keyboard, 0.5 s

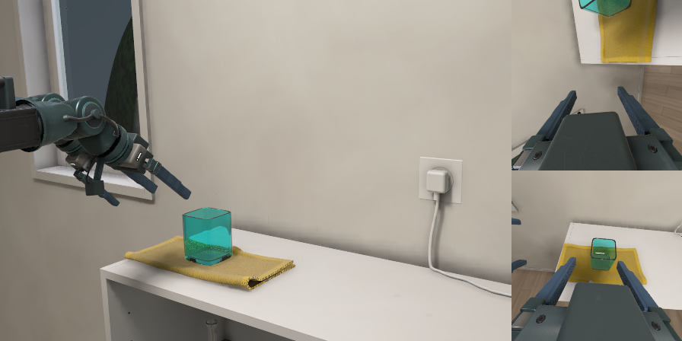R -175 245 1097, 47 64 60, 78 1 -62, 80. L -289 260 1241, 45 71 55, -44 71 -55, 80. Camera 1362, -1 19 98, 100 3 0

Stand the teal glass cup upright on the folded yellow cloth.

R> a10 s17
